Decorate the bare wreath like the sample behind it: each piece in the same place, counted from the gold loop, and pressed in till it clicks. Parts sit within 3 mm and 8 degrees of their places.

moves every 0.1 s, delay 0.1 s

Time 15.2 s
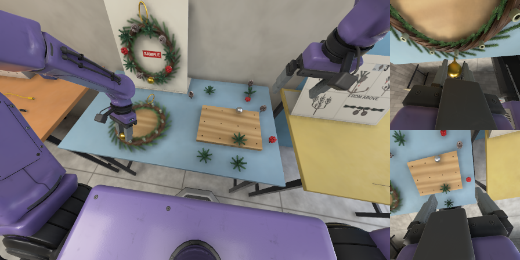C559 R574569327502597523598502482094e619526244 L426624316477590463585499447035e433509284

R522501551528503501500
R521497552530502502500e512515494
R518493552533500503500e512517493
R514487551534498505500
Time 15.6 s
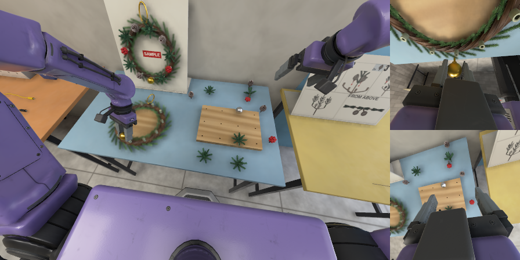C559 R582570343503586550598508480094e622531243 L426624316477590463585499447035e433509284

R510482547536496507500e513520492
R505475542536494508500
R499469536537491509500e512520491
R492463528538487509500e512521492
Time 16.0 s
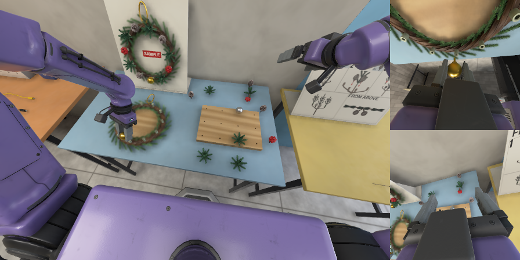C559 R586565360496561579597521489094e626537241 L426624316477590463585499447035e433509284

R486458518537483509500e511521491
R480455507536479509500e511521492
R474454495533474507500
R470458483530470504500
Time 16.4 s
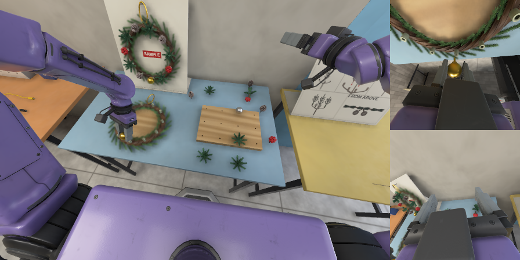C559 R582552368477522595594530516094e630543239 L426624316477590463585499447035e433509284

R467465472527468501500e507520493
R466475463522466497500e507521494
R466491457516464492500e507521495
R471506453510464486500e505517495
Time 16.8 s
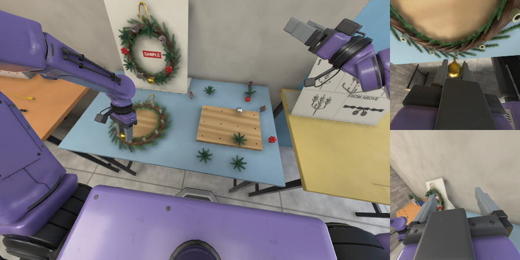C559 R572539360445492583581522555094e632549236 L426624316477590463585499447035e433509284

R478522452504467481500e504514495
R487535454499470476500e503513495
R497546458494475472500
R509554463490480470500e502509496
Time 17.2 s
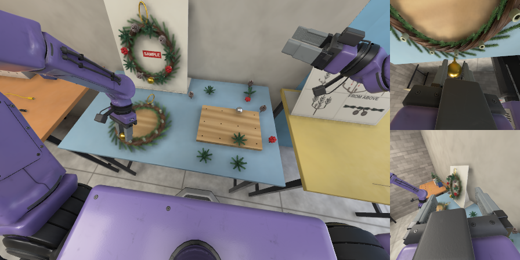C559 R563544345417499556556503583094e634554234 L426624316477590463585499447035e433509284

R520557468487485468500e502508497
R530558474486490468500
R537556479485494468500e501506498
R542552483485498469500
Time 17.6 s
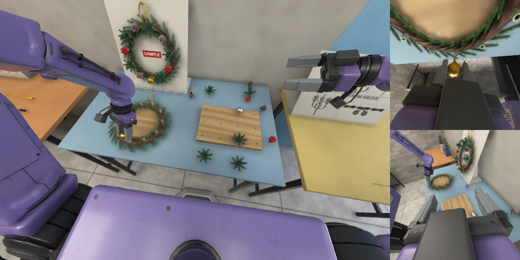C559 R568562334414534537539498592094e634558233 L426624316477590463585499447035e433509284

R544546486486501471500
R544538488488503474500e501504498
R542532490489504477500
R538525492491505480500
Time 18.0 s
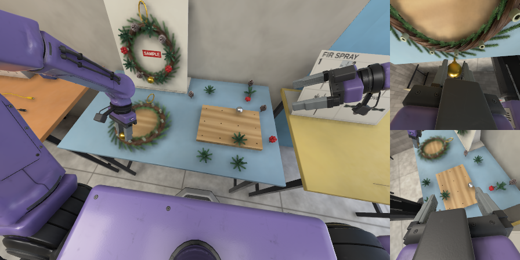C559 R582577329430565529538500593094e635559232 L426624316477590463585499447035e433509283

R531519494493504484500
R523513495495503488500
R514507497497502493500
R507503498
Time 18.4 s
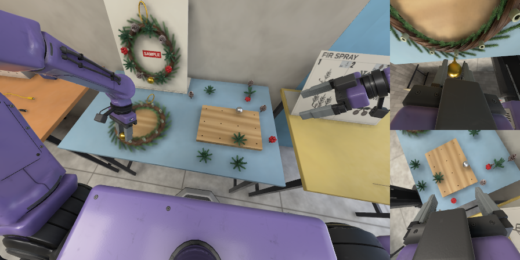C559 R593585326445580525542500591094e635560231 L426624316477590463585499447035e433509284

R503501499499501498500
hold
R500500500
hold
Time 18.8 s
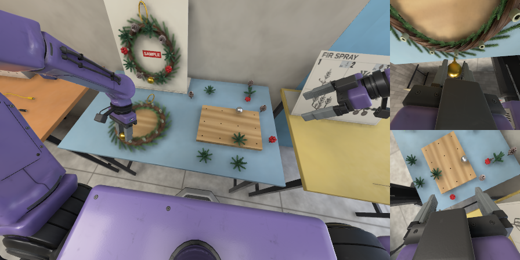C559 R595586326448582525543500590094e635560231 L426624316477590463585499447035e433509284

hold
R500500500500499500500
R500500500500498500500e500501502
R500500499500495500500
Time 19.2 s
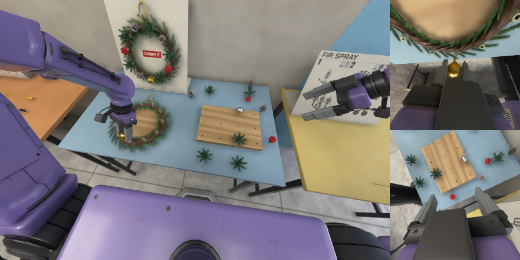C559 R595586326448582524543500590094e635560231 L426624316477590463585499447035e433509284

R499500499500492500500
R499499498500488500500e499494508
R499500498500484500500
R499500498500481501500
